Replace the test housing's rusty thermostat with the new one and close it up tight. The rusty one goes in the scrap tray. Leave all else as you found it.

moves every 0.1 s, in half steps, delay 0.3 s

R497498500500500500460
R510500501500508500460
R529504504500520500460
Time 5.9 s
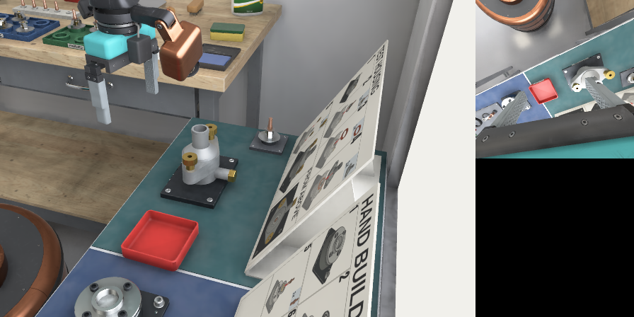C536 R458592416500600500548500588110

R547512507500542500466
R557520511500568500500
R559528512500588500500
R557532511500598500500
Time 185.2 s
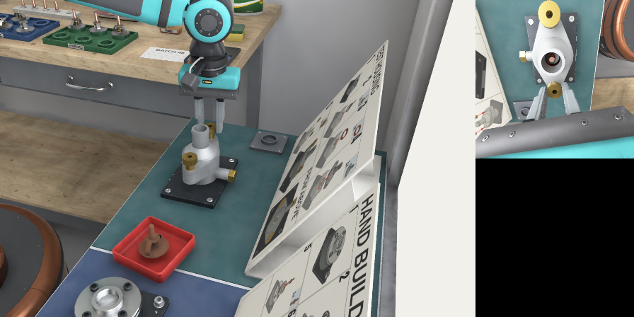C536 R489622446500600500405500533027

R496498499500652500500
R496498499500652500500
R496498499500652500500
R496498499500652500500
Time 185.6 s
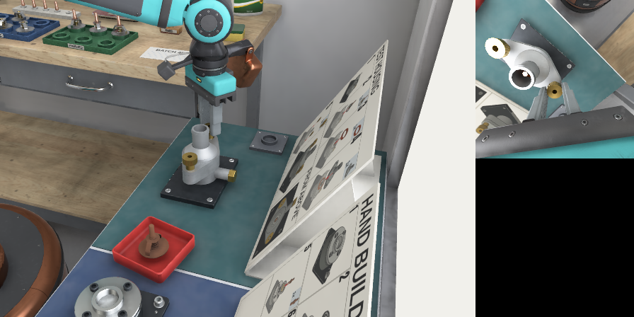C536 R489622446500600500460500591027

R496496499500652500500
R496496499500652500500
R496496499500652500500
R496496499500652500500
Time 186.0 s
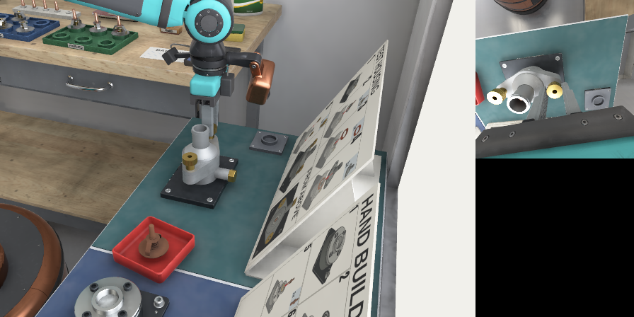C536 R489622446500600500540500592027

R497496500500652500500
R497496500500652500500
R497496500500652500500
R497498500500652500500
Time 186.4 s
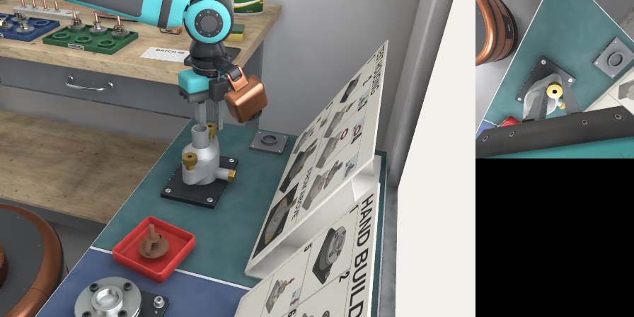C536 R489622446500600500594500533027

R497498500500652500500
R497498500500652500500
R497496500500644500500
R497496500500606500500
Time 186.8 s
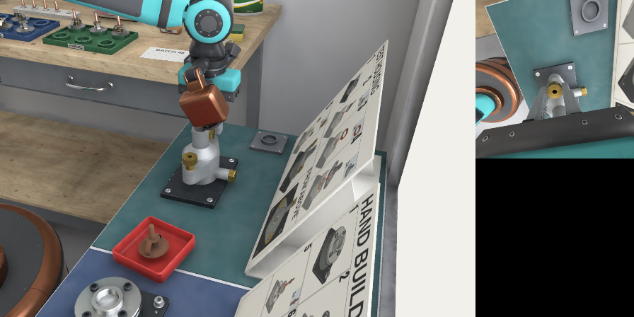C536 R489622446500600500589500454027

R497496500500562500500
hold
hold
hold
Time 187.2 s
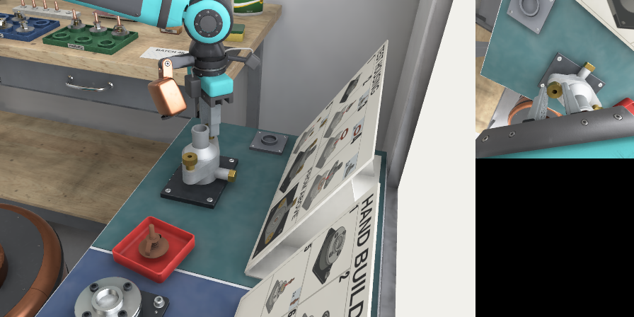C536 R489622446500600500537500407027

hold
R497496500500454500515
R497496500500408500509
R497496500500370500500
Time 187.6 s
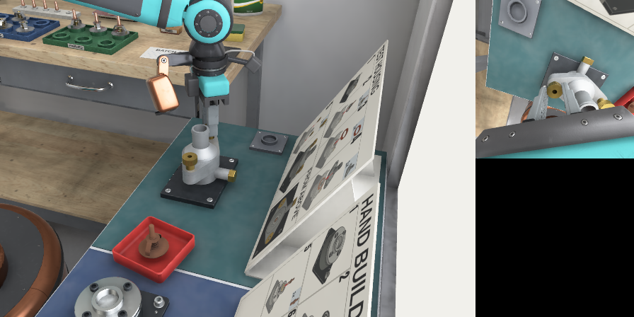C536 R489622446500600500530500405027

R496498499500354500500
R496498499500350500500
R497498500500348500500
R499498499500348497500
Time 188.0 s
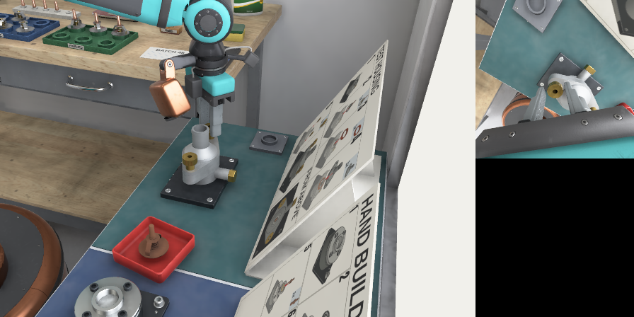C536 R489622446500600500569500428036

R499498499500348497500
R499496499501348499500
R497496500500348500500
R497498500500348500500
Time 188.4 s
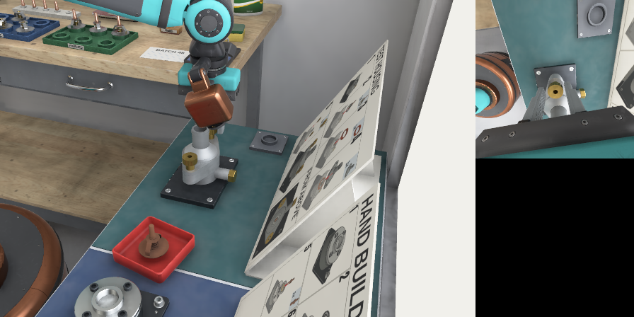C536 R489622446500600500600500502036

R497498500500348500500
R497498500501348499500
R499496499501348499500
R499498499501348499500
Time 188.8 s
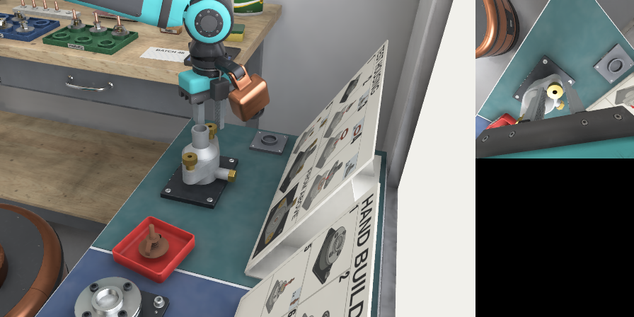C536 R489622446500600500567500575036

R497498497500350500500
R499498499500350500500
R497496500500348500500
R497496500500348500500
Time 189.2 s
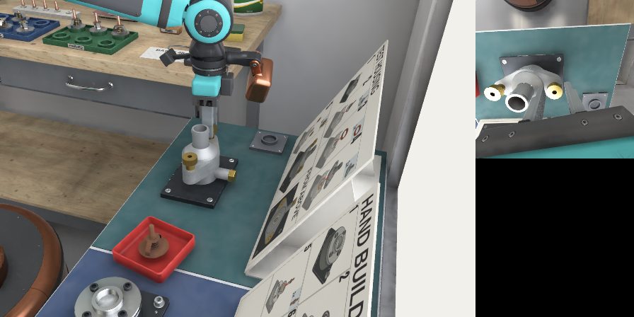C536 R489622446500600500490500600036

R497496500500348500500
R499496499500348500500
R499498499500348500500
R499498499500348500500
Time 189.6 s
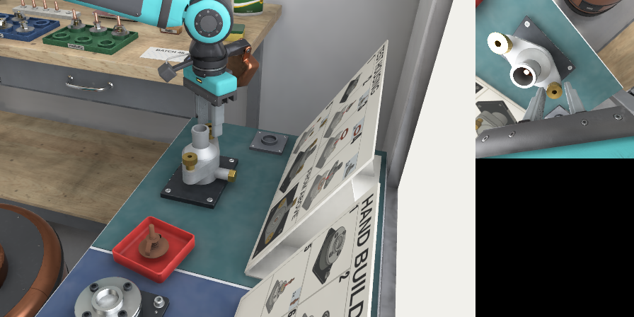C536 R489622446500600500421500561036

R497498500500348500500
R497496500500348500500
R496496499500348500500
R497496497499348501500
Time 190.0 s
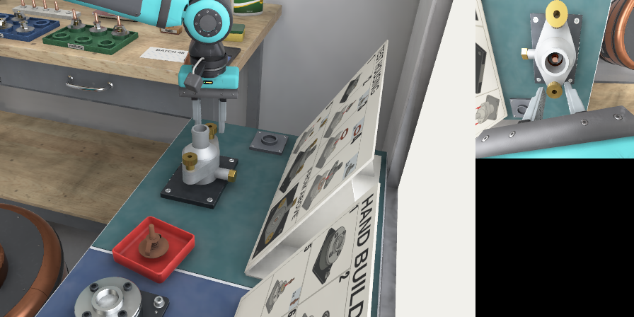C536 R489622446500600500401500483036

R499498499499356501500
R499498499499394501500
hold
R497496500500476500500
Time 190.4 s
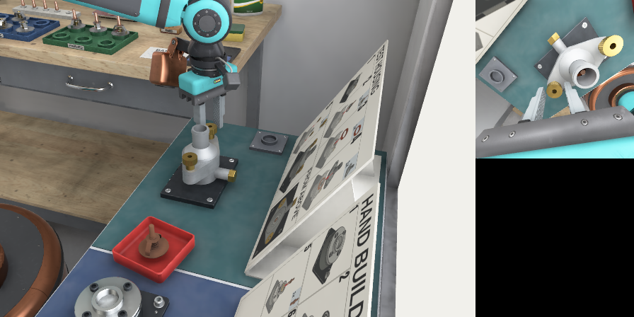C536 R489622446501600500445500416036

hold
hold
hold
R499498499500546500464
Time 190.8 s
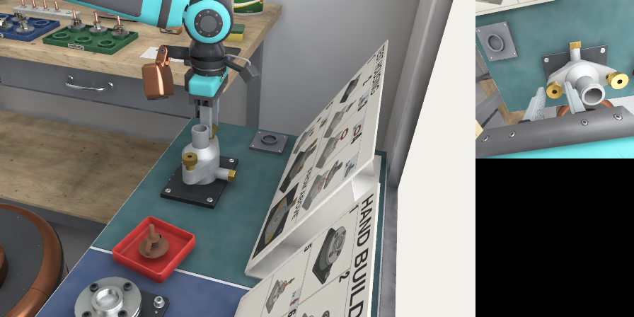C536 R489622446500600500478500402036

R497498497500592500500
R499498499500630500500
R499498499500646500500
R499498499500650500500
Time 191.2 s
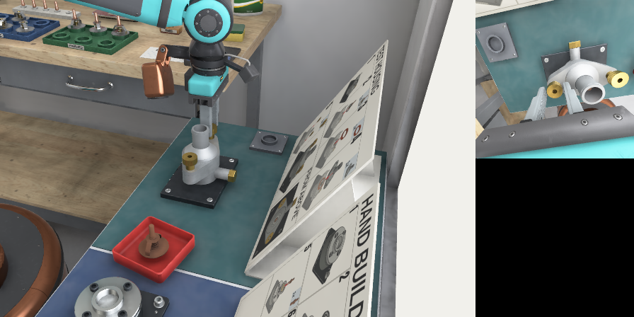C536 R489622446500600500462500407027

R499498499500652500500
R499498499500652500500
R496498499500652500500
R496498499500652500500
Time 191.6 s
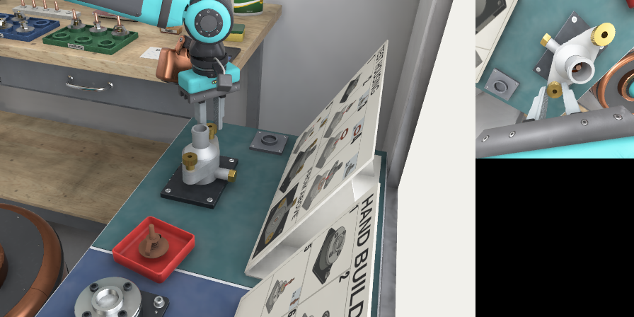C536 R489622446500600500407500462027

R496498499500652500500
R497498497500652500500
R497498497500652500500
R496498499500652500500
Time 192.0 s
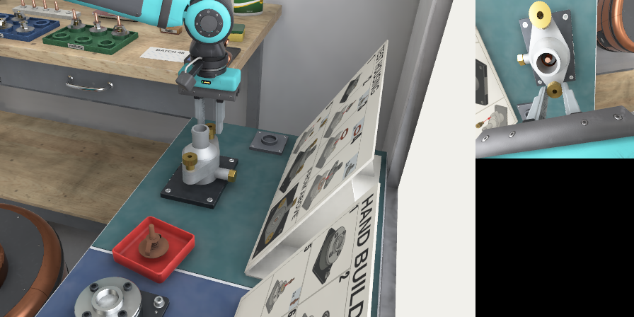C536 R489622446500600500409500542027

R496498499500652500500
R496498499500652500500
R496498499500652500500
R496498499500652500500
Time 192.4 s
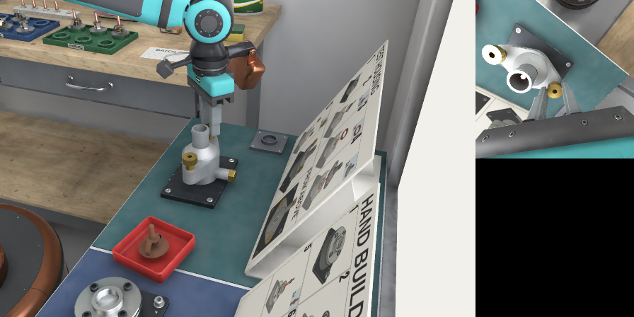C536 R489622446500600500469500595027

R496498499500652500500
R496498499500652500500
R496498499500652500500
R496498499500652500500
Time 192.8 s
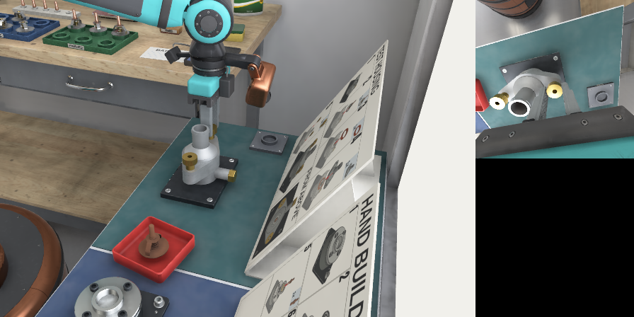C536 R489622446500600500549500587027

R494498500500652500500
R496498502500652500500
R496498502500652500500
R496498502500652500500
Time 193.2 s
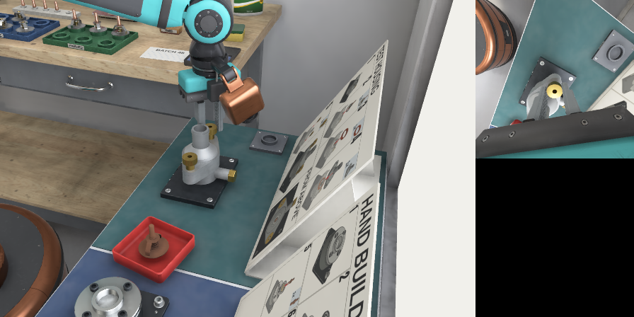C536 R489622446500600500597500523027

R496498502500652500500
R496498502500652500500
R496498502500644500500
R497498500500606500500
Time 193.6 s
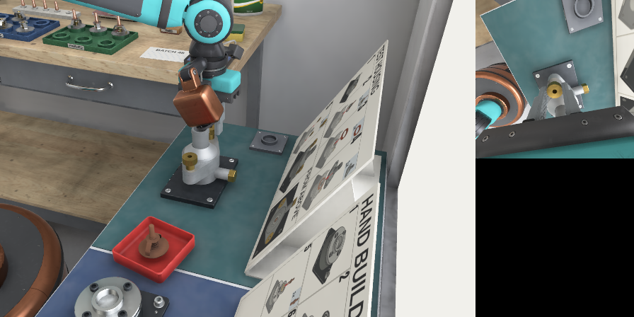C536 R489622446500600500583500445027

hold
hold
R497498500500508500500
hold
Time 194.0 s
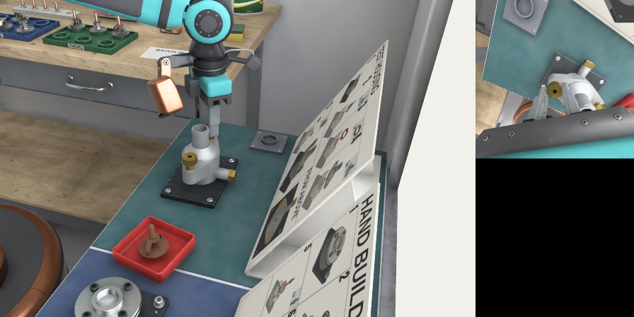C536 R489622446500600500534500406027

hold
hold
R497498500500454500514
R497498500500408500509
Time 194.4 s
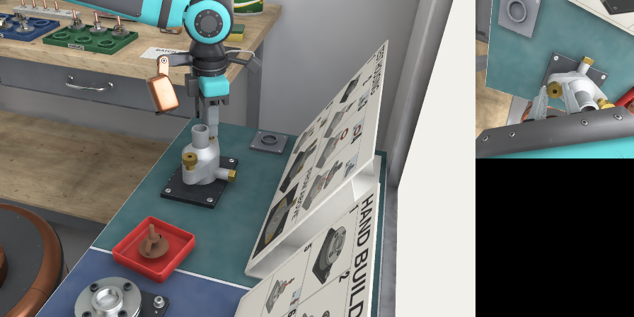C536 R489622446500600500530500405027

R497498500500370500500
R499496499501356499500
R499496499501352499500
R499496499501350499500
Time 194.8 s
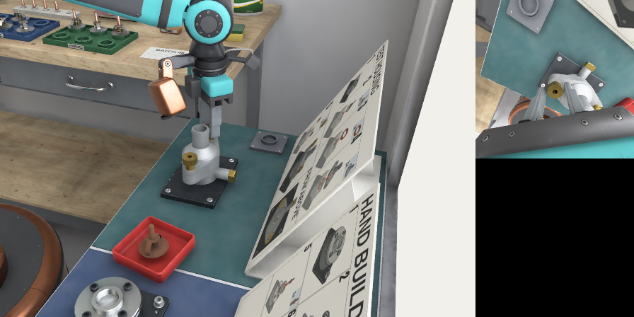C536 R489622446500600500562500422036

R497496500499350499500
R497498500499350499500
R496498499499350499500
R497498497500348500500
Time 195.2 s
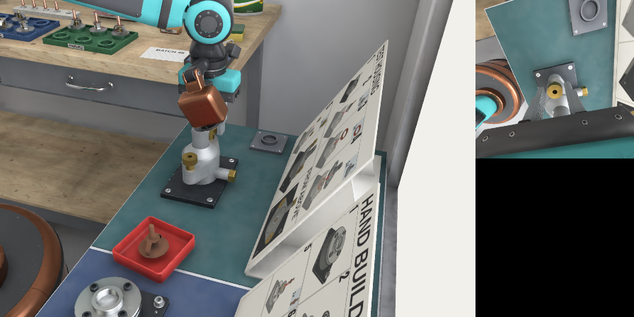C536 R489622446500600500600500490036

R499498499500348500500
R499496499500348500500
R499498499501350499500
R499496499501350499500
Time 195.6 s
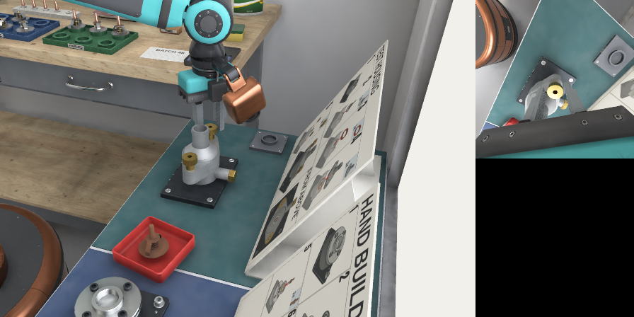C536 R489622446500600500575500566036

R497498500501350499500
R497498500500350500500
R497498500500350500500
R496496499500350500500
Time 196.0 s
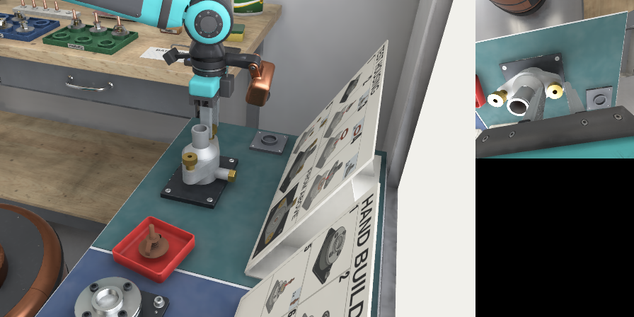C536 R489622446500600500503500600036

R497496500500350500500
R497496500500350500500
R499498499500350500500
R499498499500348500500
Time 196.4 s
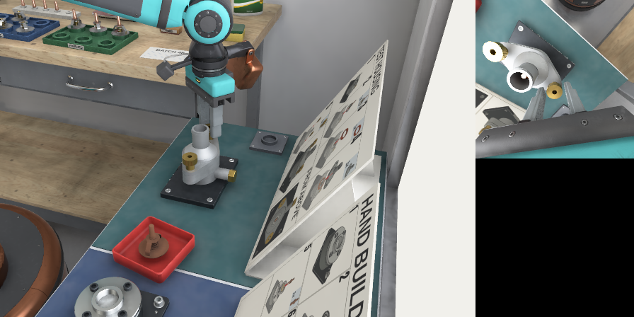C536 R489622446500600500430500571036

R499498499500348500500
R499496499500350500500
R497496500499350501500
R497496500499350501500
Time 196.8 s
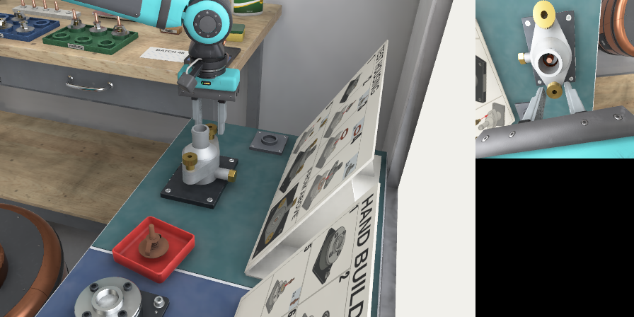C536 R489622446501600500400501497036

R497498500499350501500
R497498500500356500500
R499498499500394500500
hold
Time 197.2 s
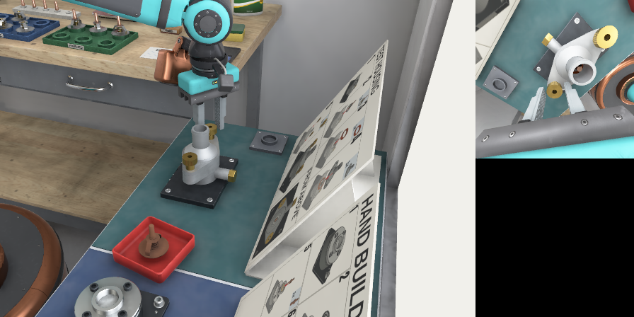C536 R489622446500600500433500425036

hold
hold
R497496500500498500500
hold
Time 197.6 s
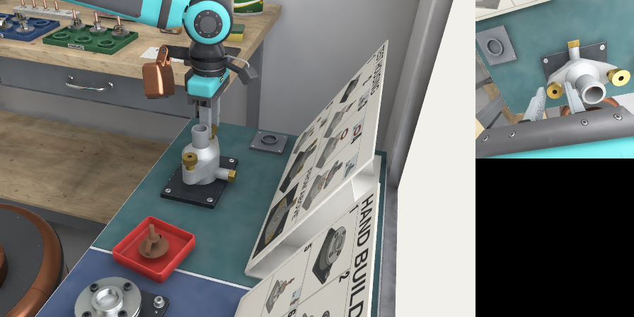C536 R489622446500600500473500404036

hold
R497498500500544500464
R499498499500588500500
R497498497500626500500
R497498497500640500500
R497496497500644500500
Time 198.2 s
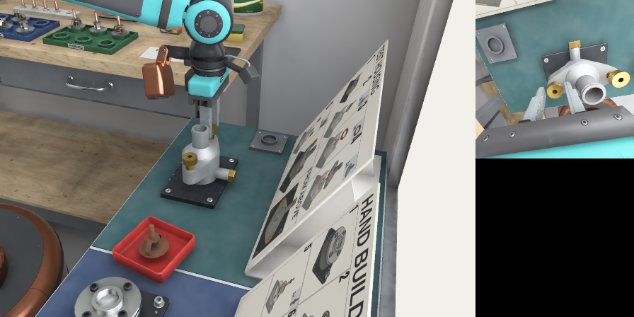C536 R489622446500600500466500406036

R499496499500646500500
R497496500500646500500
R497496500500646500500
R497496500500646500500
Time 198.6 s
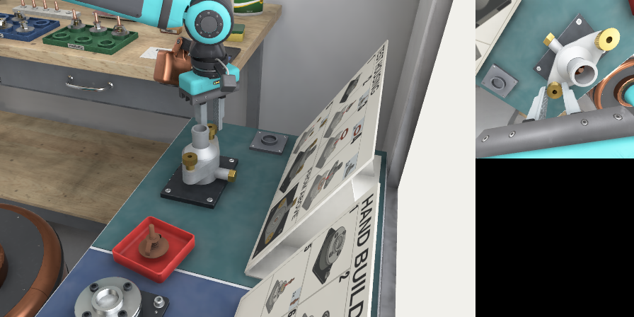C536 R489622446500600500411500454027

R497496500500646500500
R497496500500646500500
R497496500500646500500
R497496500500646500500
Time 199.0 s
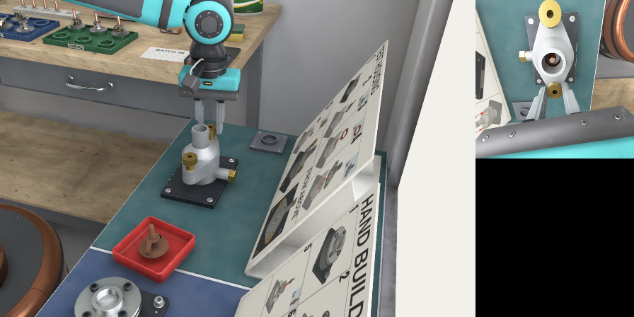C536 R489622446500600500405500531027

R497496500500646500500
R497496500500646500500
R497496500500646500500
R497496500500646500500
